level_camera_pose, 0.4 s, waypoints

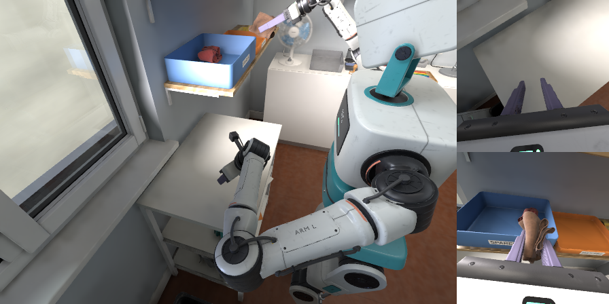R 148 251 1111, -80 50 33, 39 0 92, 33. L -26 636 574, -36 85 39, 73 0 68, 40. Base. Camera 1545, -2 66 75, 100 2 0
R537563528420550533539500592033 L493659394464585539573500568040 B500500500

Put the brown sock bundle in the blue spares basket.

R513562536418546533538500593032
